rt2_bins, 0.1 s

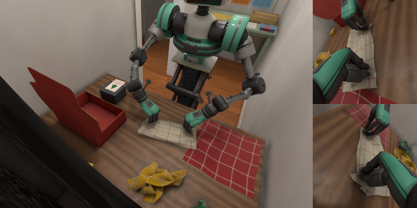R 523 -17 20, 1 2 -100, 4 100 2, 0, tips 14 42 124, 22 54 127, 4 49 124, -13 47 122, -28 49 109. L 472 180 20, 1 -1 -100, -56 83 -2, 0, tips 14 -39 125, 22 -51 126, 4 -50 126, -12 -47 122, -28 -49 109. Base. Camera 1014 267 694, -63 -34 -70, -51 86 4

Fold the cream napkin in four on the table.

0 128 128 128 128 128 128 255 128 128 128 128 128 128 128 128 128 128 128 128 128 128 128 128 128 128 128 128 128 255 128 128 128 128 128 128 128 128 128 128 128 128 128 128 128 128 128 128
